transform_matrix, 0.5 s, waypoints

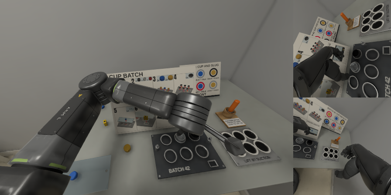R 300 -303 303, 0 0 -100, 100 0 0, 60, tips 15 10 124, 21 85 126, 4 85 125, -12 85 122, -27 83 111. L 410 -39 108, 8 17 -98, -90 43 0, 61, tips 14 -9 125, 24 -85 126, 6 -84 125, -10 -40 63, -22 -39 56. Base. Camera 155 24 462, 72 25 -65, 29 -96 -5
right matrix: -0.001 1.000 -0.002 0.300 1.000 0.001 0.002 -0.303 0.002 -0.002 -1.000 0.303; gripper: 0.060; thumb: 0.015 0.010 0.124; index: 0.021 0.085 0.126; middle: 0.004 0.085 0.125; ring: -0.012 0.085 0.122; little: -0.027 0.083 0.111
left matrix: -0.426 -0.901 0.083 0.410 -0.886 0.434 0.165 -0.039 -0.185 -0.003 -0.983 0.108; gripper: 0.061; thumb: 0.014 -0.009 0.125; index: 0.024 -0.085 0.126; middle: 0.006 -0.084 0.125; ring: -0.010 -0.040 0.063; little: -0.022 -0.039 0.056
base: 0.000 0.000 0.000

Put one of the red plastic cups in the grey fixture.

right thumb: 0.015 0.009 0.124; index: 0.021 0.084 0.126; little: -0.028 0.087 0.109
left matrix: -0.401 -0.913 0.071 0.402 -0.903 0.407 0.139 0.029 -0.156 -0.008 -0.988 0.195; gripper: 0.060; thumb: 0.015 -0.009 0.125; index: 0.024 -0.084 0.126; middle: 0.007 -0.084 0.125; ring: -0.010 -0.041 0.066; little: -0.021 -0.039 0.059
